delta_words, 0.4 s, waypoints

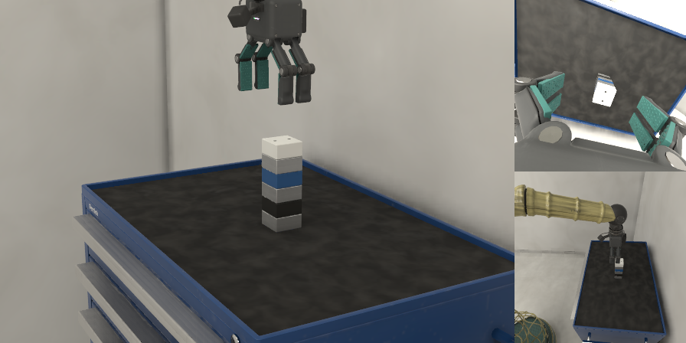R 25 236 1209, 0 100 0, -48 0 88, 112. Camera 456, 0 28 96, 100 0 0

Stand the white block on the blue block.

R left 26 up 15 near 49 tipaway 0
